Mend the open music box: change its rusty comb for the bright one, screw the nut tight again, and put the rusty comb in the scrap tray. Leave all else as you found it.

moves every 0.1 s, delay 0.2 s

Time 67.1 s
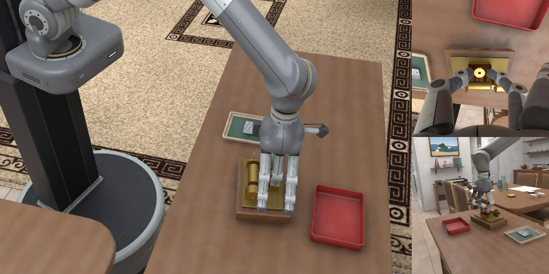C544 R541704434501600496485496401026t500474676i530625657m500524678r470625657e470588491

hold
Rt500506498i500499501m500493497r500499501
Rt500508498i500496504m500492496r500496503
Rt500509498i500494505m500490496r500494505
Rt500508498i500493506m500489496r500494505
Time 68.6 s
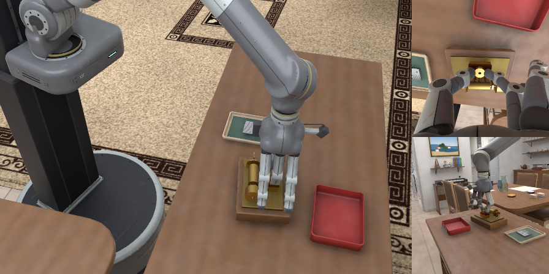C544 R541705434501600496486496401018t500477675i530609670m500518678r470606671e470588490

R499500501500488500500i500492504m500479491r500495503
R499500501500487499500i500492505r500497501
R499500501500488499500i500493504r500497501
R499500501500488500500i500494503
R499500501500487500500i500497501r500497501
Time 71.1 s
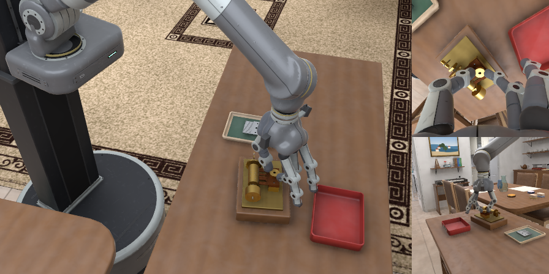C544 R540704434504600498566496425017t500477675i530594677m500518678r470595676e466586484

R498499501500487500500
R498500501500487500500
R498500502500487500500
R498500502500487500500
R498500501500487500500
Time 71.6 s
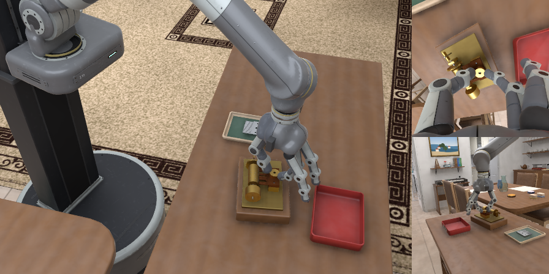C544 R540704433504600499583496444017t500478675i530594677m500518678r470595676e465586482

R498500501500487500500
R498500501499487500500
R498500501499487500500
R498500501500487500500
R498500500500487500500
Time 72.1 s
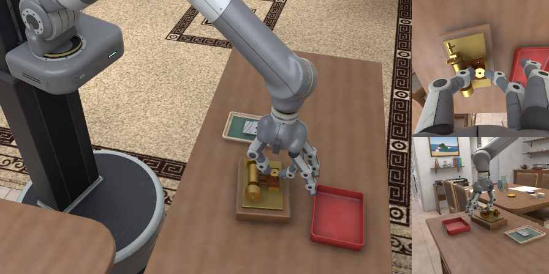C544 R540704433504600500594496466017t500478675i530594677m500518678r470595676e464586480

R498500500500487500500
R497500500500487500500
R497500500500488500500
R497500500500488500500
R498500500500487500500
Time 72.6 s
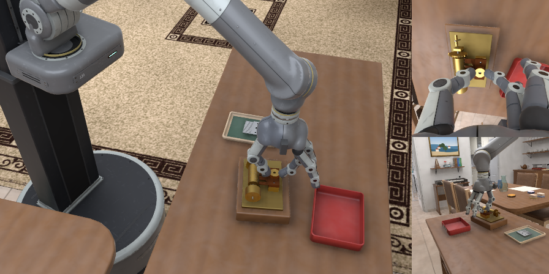C544 R539704433504600501600496491017t500478675i530594677m500518678r470595676e463586478

R498500501500487500500
R498500501500487500500
R498500501500489500500
R498500501500491500500
R498500500500493500500
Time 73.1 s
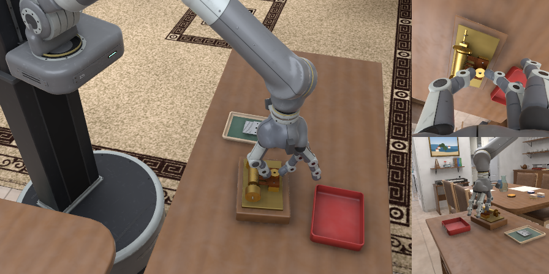C544 R539704432504600502599496516017t500478675i530594677m500518678r470595676e462586476

R498500500500495500500
hold
hold
R498500500499498500500
R498500501499496500500
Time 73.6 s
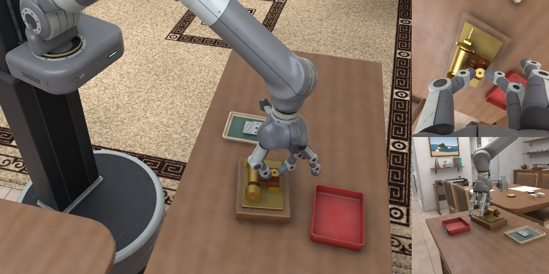C544 R540704432503600503596496528017t500478675i530594677m500518678r470595676e461586475

R498500501500494500500
R498500501500492500500
R498500501500489500500
R498500501500487500500
R498500501500487500500
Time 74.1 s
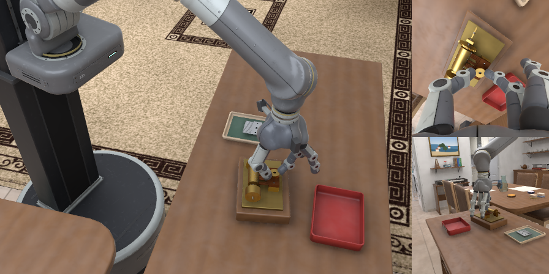C544 R540704432503600503593496537017t500478675i530594677m500518678r470595676e461586475

R498500501500487500500
R498500501500487500500
R499500500500487500500
R499500500500486499500
R498500500500486499500
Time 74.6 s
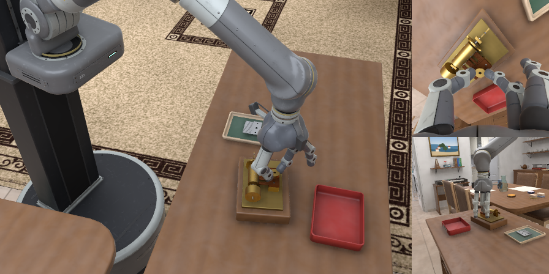C544 R540704431502600504579496561017t500478675i530594677m500518678r470595676e460586473

R498500501500487500500
R499500501500487500500
R499500500500487500500
R498500500500487500500
R499500500500487500500
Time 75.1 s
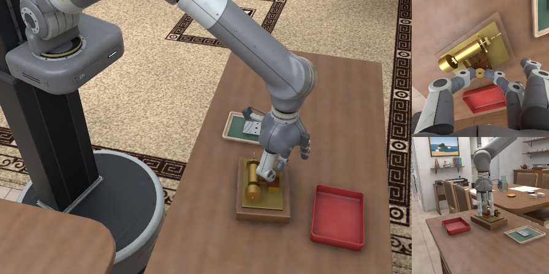C544 R540704431502600504562496578017t500478675i530594677m500518678r470595676e459586471

R499500500499487500500
R498500500499486500500
R498500500500486500500
R498500500500487500500
R498500500500487499500
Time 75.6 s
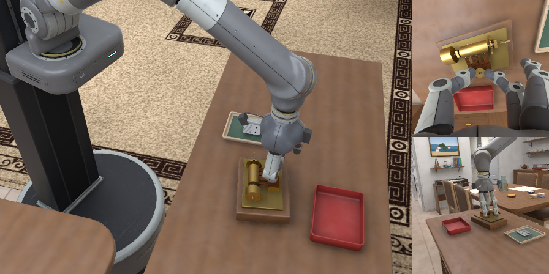C544 R541704431500600504538496593017t500478675i530594677m500518678r470595676e458587469

R498500499500489499500
R498500499500491500500
R498500500500493500500
R498500500500495500500
hold
